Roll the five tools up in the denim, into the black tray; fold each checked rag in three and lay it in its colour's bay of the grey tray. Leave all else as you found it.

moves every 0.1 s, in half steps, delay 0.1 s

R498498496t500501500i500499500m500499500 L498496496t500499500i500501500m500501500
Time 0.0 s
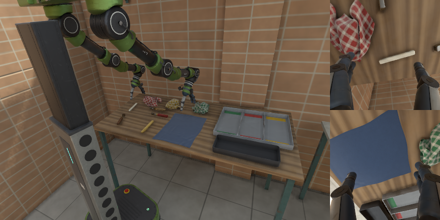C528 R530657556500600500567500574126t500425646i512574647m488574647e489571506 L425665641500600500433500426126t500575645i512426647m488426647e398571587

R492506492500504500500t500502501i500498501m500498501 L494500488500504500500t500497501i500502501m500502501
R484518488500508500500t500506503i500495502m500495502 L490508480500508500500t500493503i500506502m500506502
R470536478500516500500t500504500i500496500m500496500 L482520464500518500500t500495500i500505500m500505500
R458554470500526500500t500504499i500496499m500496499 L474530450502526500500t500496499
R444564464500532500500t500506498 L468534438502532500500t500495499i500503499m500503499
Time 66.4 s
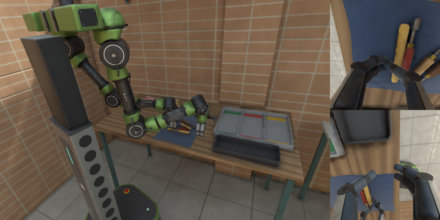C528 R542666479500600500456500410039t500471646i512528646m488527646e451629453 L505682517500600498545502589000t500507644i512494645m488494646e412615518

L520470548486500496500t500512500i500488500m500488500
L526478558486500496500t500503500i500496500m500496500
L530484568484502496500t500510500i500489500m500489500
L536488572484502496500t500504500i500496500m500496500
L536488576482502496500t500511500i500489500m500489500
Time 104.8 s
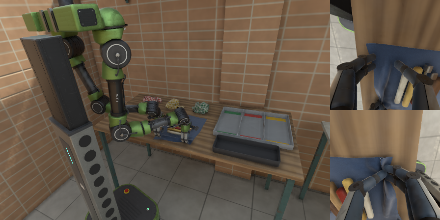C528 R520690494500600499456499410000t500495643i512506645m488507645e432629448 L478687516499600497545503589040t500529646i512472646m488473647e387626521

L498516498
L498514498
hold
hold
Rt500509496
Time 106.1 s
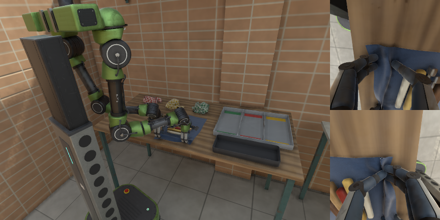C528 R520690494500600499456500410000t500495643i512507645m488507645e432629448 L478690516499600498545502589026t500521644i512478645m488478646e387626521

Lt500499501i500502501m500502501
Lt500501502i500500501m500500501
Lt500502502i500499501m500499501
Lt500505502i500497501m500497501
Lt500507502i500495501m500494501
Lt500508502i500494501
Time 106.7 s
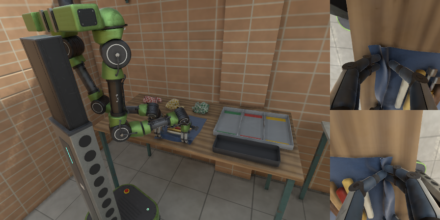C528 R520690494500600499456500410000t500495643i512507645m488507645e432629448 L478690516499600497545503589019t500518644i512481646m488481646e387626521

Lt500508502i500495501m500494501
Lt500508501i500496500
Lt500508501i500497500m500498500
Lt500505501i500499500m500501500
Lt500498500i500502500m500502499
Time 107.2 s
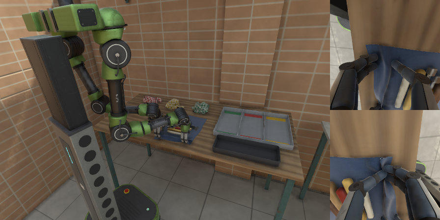C528 R520690494500600500456500410000t500495643i512507645m488507645e432629448 L478689516499600497545503589031t500524645i512476646m488476647e387626521

L498504502t500492499i500507499m500506499
Lt500487496i500511497m500510497
Lt500486495i500511497m500510497
R498502500i500492497 Lt500488496i500510497m500510497
L500500500t500494499i500505499m500505499
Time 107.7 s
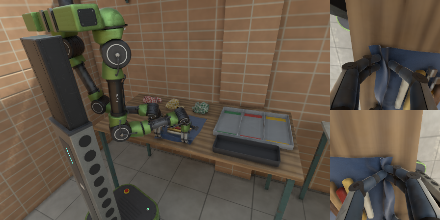C528 R520690494500600499456500410000t500495643i512507645m488507645e432629448 L478690516499600497545503589012t500513642i512484644m488484644e387626521

Lt500499501i500502500
L500498502t500501502i500500501m500500501
Lt500503503i500499502m500499502
Lt500502502
hold
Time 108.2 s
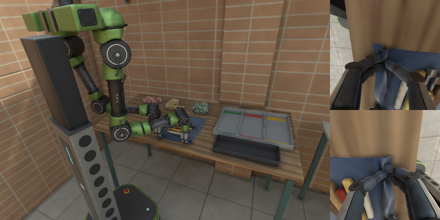C528 R520690494500600499456499410000t500495643i512507645m488507645e432629448 L479690516499600497545503589004t500509642i512488644m488488644e387626521

L498500502t500497499i500503500m500503500
hold
Lt500493497i500506498m500506498
L500502502t500492497i500506498m500507498
Lt500489495i500509496m500509496
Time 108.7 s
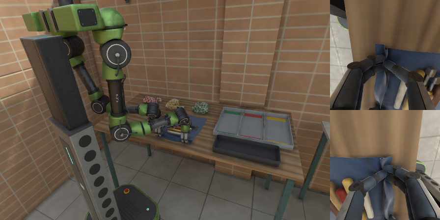C528 R520690494500600499456500410000t500495643i512507645m488507645e432629448 L479690517499600497545503589000t500506642i512492644m488492644e387626521

L500500502i500509497m500508497
Li500508497
Lt500488494i500510496m500510496
Lt500485492i500513494m500512494
L498500502m500513494
Lt500484491
Li500513494
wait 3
R500496504 L498492502
R502488506 L500484502
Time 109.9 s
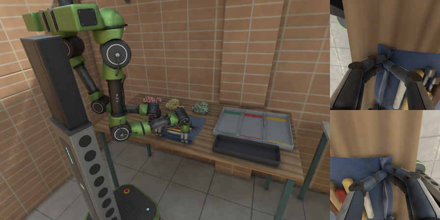C528 R520690494500600499456499410000t500495643i512507645m488507645e432629448 L479690517499600497545503589000t500505641i512493644m488494644e387626521

R504476512498500500500 L502474506
R506466514496500500500 L502464508498500500500
R506460518496500502500 L504460512
R506460520494500502500 L504458516496500502500
R510462524494500504500 L508460520496500504500
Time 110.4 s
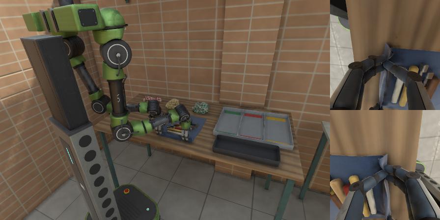C528 R521686496500600498456498410000t500495643i512506645m488507645e434629448 L480685518499600496545504589000t500505641i512493644m488494644e387626522

R512464528494500504500 L510462524494500504500
R512466530492500504500 L512466528494500504500
R514468532492500504500 L512468530494500504500
R512468532492500504500 L512470530492500504500
R514470534492500504500 L512470532492500504500
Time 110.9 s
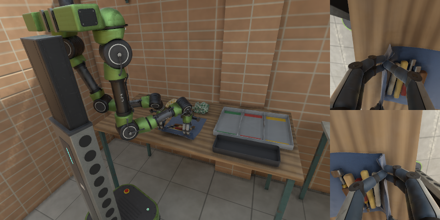C528 R523679502497600493456492411000t500495643i512506645m488507645e441630451 L482678523496600493545508589000t500505641i512493644m488494644e390625523

R514472534492500504500 L514472532492500504500
R514474536492500504500 L514474534492500504500
R516474536490500504500 L514476536490500504500
R516474536490500504500 L514476536490500504500
R516476536490500506500 L514478536490500504500
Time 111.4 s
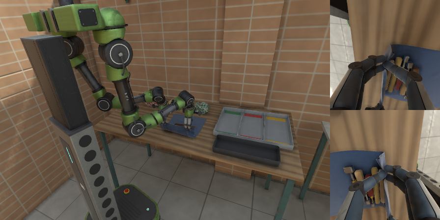C528 R527674508494599487456486411000t500495643i512506645m488507645e449630456 L485673529493599487544515589000t500505641i512493644m488494644e395624525

R516476538490502506500 L516478536490500504500
R516478538490500506500 L516480538490500504500
R516480538490500504500 L516480538490500504500
R514482534490500504500 L514482534490500504500
R512482530490500504500 L512484530492500504500
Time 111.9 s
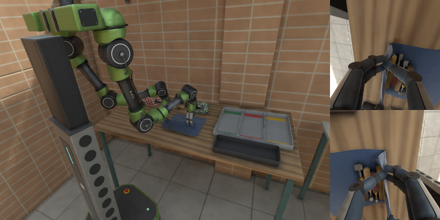C528 R530670516490598480457478413000t500495643i512506645m488507645e459628463 L489669537490597480544522587000t500505641i512493644m488494644e400622528

R510486522 L510488522494500504500
R506488516494500502500 L506490516496500502500
R502492510 L502494510
L500494504498500500500
hold
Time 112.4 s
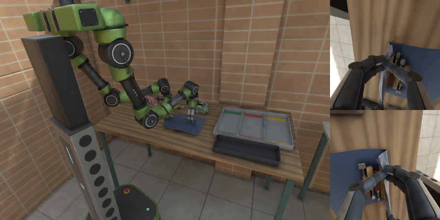C528 R533667520488596475457472414000t500495643i512506645m488507645e464626468 L491667541488596476543527586000t500505641i512493644m488494644e404620531

hold
hold
hold
hold
hold
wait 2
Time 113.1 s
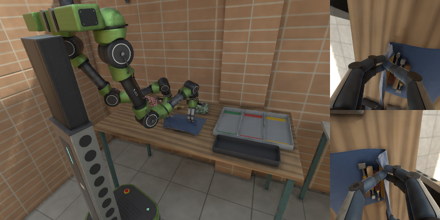C528 R533667520488596475457472414000t500495643i512506645m488507645e465626468 L491667541488596475543528586000t500505641i512493644m488494644e405619531

hold
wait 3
Re504510504 Le504510502
R498496500e506520506 Le506520502
Re510532506 Le508532502
Re512538508 L498496500e510538502
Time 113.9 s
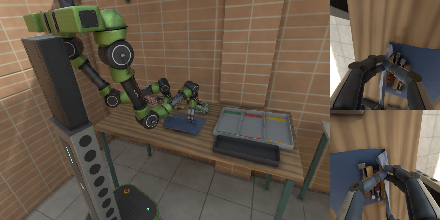C528 R533667520488596475457472414000t500495643i512506645m488507645e465627468 L491667541488596475543528586000t500505641i512493644m488494644e405621531

Re512542510 Le512542502
Re514546510 Le512544502
Re516546512 Le514546502
Re516546512 Le514544502
R496498500e516544512 Le514542502
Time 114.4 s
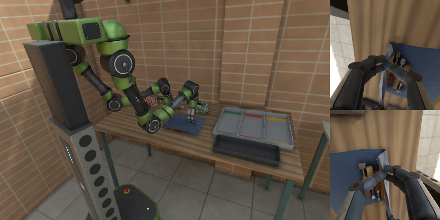C528 R533667520488596475457472414000t500495643i512506645m488507645e467636470 L491667541488596475543528586000t500505641i512493644m488494644e406629531

Re514538512 Le514536502
Re512532510 L496500500e512530502
R498500500 Le510522502
hold
hold
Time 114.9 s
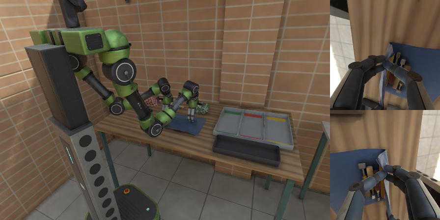C528 R533667520488596475457472414000t500495643i512506645m488507645e469643472 L491667541488596475543528586000t500505641i512493644m488494644e408636531

hold
R496498500
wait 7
R500502504498500502500 L500502506496500502500
R504506510494500504500 L504506512494500502500
R508510520490500506500 L508510522490500504500
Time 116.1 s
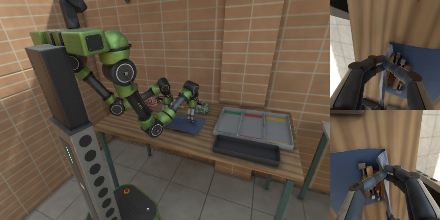C528 R533667520488596475457472414000t500495643i512506645m488507645e469644472 L491667541488596475543528586000t500505641i512493644m488494644e409637531

R512514526486500506500 L510516528486500506500
R514516532484500506500 L512518532484500508500
R514520532484500508500 L512522534482498508500
R512520532484500508500 L512522532482498508500
R512522530484500508500 L512524532484498508500
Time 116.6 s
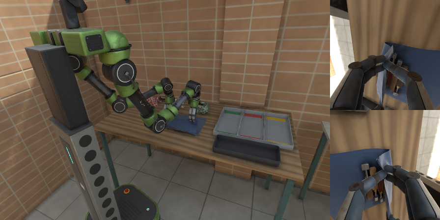C528 R535670525483593466459462417000t500495643i512506645m488507645e475641478 L493670546483593466541538583000t500505641i512493644m488494644e413634536

R512524530484500506500 L512524530484500508500
R512526528486500506500 L510528530486500506500
R512528528488500506500 L510528528486500506500
R510528526488500506500 L510530526488500506500
R508528522488500506500 L510526522488500504500
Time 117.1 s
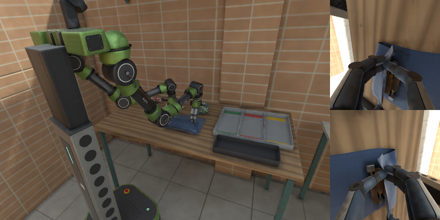C528 R538675531478587457461451422000t500495643i512506645m488507645e480636485 L496676552478587456538549578000t500505641i512493644m488494644e418630541

R506524520490500504500 L506524520490500504500
R504518516492500502500 L504518516492500502500
R502512510494500502500 L502514512494500502500
R500506506
hold
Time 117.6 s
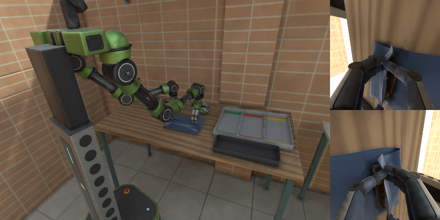C528 R540680535475583450463445425000t500495643i512506645m488507645e484632490 L498680556475583450537556574000t500505641i512493644m488494644e422626545

hold
hold
hold
hold
hold
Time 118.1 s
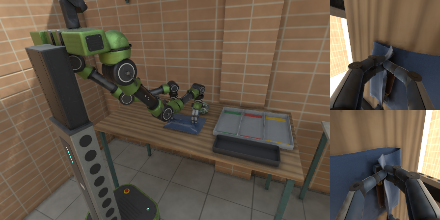C528 R540681535475583450463444426000t500495643i512506645m488507645e485631491 L498681556475583449537556574000t500505641i512493644m488494644e422625545

hold
hold
hold
hold
hold
hold
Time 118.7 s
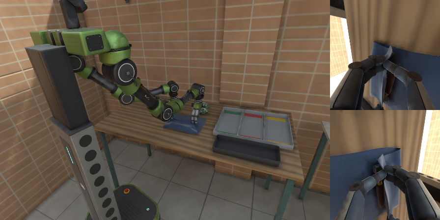C528 R540681535475583450463444426000t500495643i512506645m488507645e484631491 L498681556475583449537556574000t500505641i512493644m488494644e422625545

R500502502502500500500 L498502502
R500506504502500498500 L500506506502500500500t500486493i500512495m500511495
R502510508506500498500t500505498i500495498m500494498 L502512510504500498500t500489495i500510496m500509496
R504514512506500496500t500497501i500502500m500501500 L504514512508500496500t500490496i500509497m500508497
R504514514508500496500t500492502i500506501m500505501 L504514514510500494500t500495498i500505498m500505498
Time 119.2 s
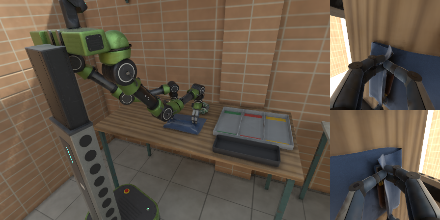C528 R541682536476584451463445425000t500495643i512506645m488507645e485631491 L498682557475583450537556574000t500505642i512493644m488493644e423625545

R504512514510500494500t500490502i500508501m500507501 L504512514510500494500t500505502i500497501m500497501
R504508516512500494500t500489502i500508501m500509501 L504510514512500494500t500511503i500492502m500492502
R504506516514500494500t500494501m500506501 L506506516512500494500t500512504m500491502
R506504518514500492500t500496500i500503500 L506506518514500494500t500510502i500492501m500492501
R508504520514500492500t500498500i500503500m500502500 L508504522514500492500m500495501
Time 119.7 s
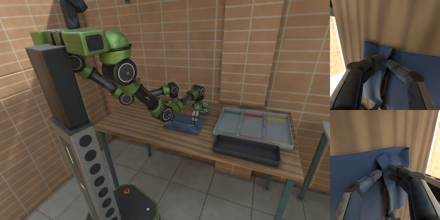C528 R542684539478588457461452421014t500483645i512515646m488515646e484632490 L500685560478587456539549578009t500513645i512487646m488488646e422626545

R510504522514500492500i500502500 L508504522514500492500
R510502522514500494500m500502500 L508504522514500492500t500502500m500498500
R508502522514500494500 L508504522514500494500t500501500
R508502522514500492500t500499500i500501500 L508504522514500494500t500501500i500499500
R508502520512500492500 L508502520512500494500
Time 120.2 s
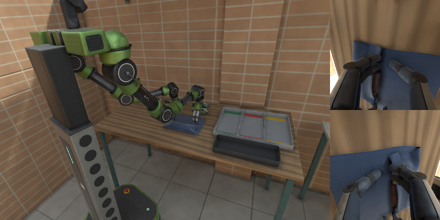C528 R544686544483593466459462417019t500482645i512517646m488518647e483633489 L502686565483592465541539583019t500519645i512483646m488482646e421626544

R508502518510500494500 L506502518510500494500
R504502514508500496500 L504500514508500494500
R502502510 L502500512506500496500
R500500506504500498500
hold
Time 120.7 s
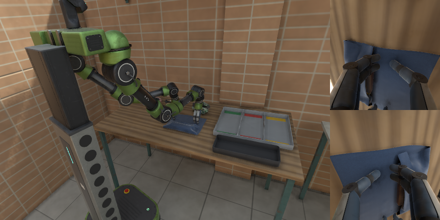C528 R546687547486595471458468415020t500481645i512518646m488518647e483633489 L504687568486595471542532585020t500519645i512482646m488482646e421627544

hold
hold
R492484498504500498500t500495500i500505500m500505500 L494486498504500496500t500504500i500497500m500496500
R486468496508500496500 L490472496506500492500i500496500m500495500
R476452490514500492500t500488500i500512500m500512500 L480454494510500484500t500510500i500490500m500490500
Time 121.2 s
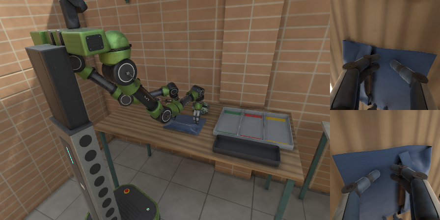C528 R546686547487595473458470414024t500479645i512520646m488520647e483633489 L504686569487595472542531585023t500521645i512481646m488480646e421627544

R464444486518500490500t500496500i500504500m500504500 L466444494512498478500t500504500i500496500m500496500
R448452480520500490500t500490500i500510500m500510500 L446454492512498474500t500510500i500489500m500490500
R436466476520500490500t500497500i500504500m500504500 L428474488508498470500t500503500i500496500m500496500
R428482472518500492500t500489500i500512500m500512500 L414494488504498470500t500511500i500489500m500489500
R424490472516500492500t500497500i500503500m500504500 L408504488502498470500t500503500i500497500m500497500
